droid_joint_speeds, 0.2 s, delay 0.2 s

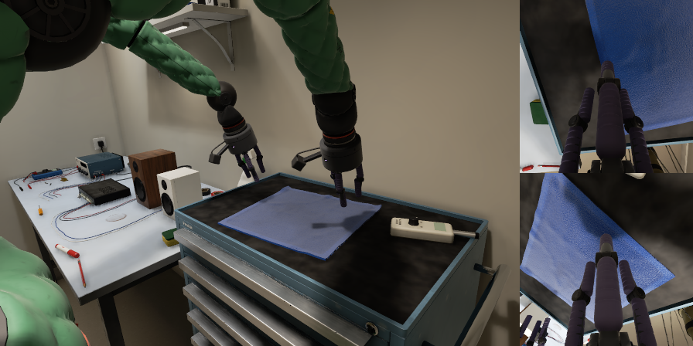R joints -5 52 6 72 -29 34 38, 730 -111 1060, 33 8 -94, -23 -96 -16, 39. L joints 1 47 7 79 -35 30 42, 715 183 1061, 36 -3 -93, 30 -94 14, 38. Torso joints 375. Camera 136 -477 1331, 64 71 -29, 73 -68 -7

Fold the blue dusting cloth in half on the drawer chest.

[0.10, -0.18, 0.16, 0.42, 0.07, -0.04, -0.93, 0.62, 0.07, -0.21, 0.24, 0.35, 0.08, 0.00, 0.84, 0.62, 0.000]
